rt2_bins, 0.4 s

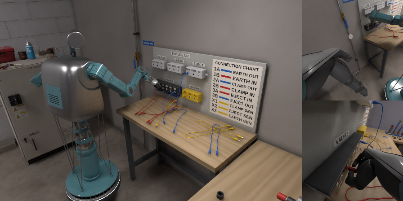R 629 -318 123, 53 -9 -84, -26 -96 -6, 8, tips 18 31 106, 18 63 107, 6 44 71. L 307 350 230, -17 -38 -91, -91 42 0, 96, tips 15 12 123, 21 -106 124, 4 -106 125. Base. Camera -813 -1308 790, 73 55 -41, 58 -81 -6

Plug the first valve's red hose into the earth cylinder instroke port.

0 126 129 131 128 128 128 226 128 126 128 128 130 128 128 128 129 128 128 128 128 128 128 0 128 128 128 128 128 128 128 128 128 128 128 128
